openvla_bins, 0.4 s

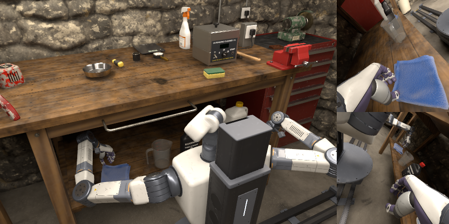R 467 209 1338, 3 86 51, -100 -2 9, 30, tips 15 24 125, 21 70 126, 4 69 125, -13 70 121, -28 72 109. L -357 296 1441, -5 89 45, -78 25 -58, 24, tips 15 -27 124, 21 -66 125, 4 -67 125, -13 -67 121, -28 -69 109. Base. Camera 1477, -2 -87 -50

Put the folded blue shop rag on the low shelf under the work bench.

128 128 128 128 128 128 80 128 128 128 128 128 128 128 128 128 128 128 128 128 128 128 148 122 132 132 84 96 65 128 128 128 128 128 128 128 128 128 128 128 128 128 128 128 128 128 128
